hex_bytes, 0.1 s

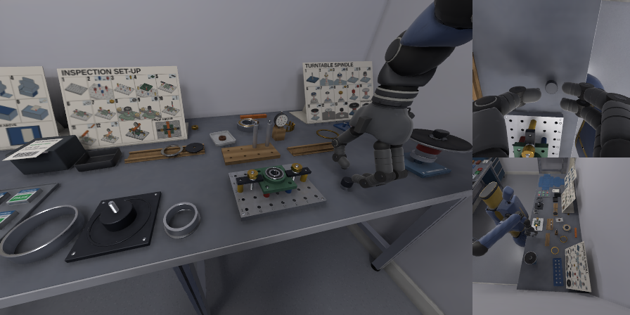R 298 264 314, 0 100 0, 21 0 -98, 32, tips 0 -28 159, 15 27 160, -15 27 160. Base. Head -3 34. Camera 317, 0 56 83, 100 0 0

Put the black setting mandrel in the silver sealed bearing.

8037F9837800800800C8D800800800800800800800800800800800800800800
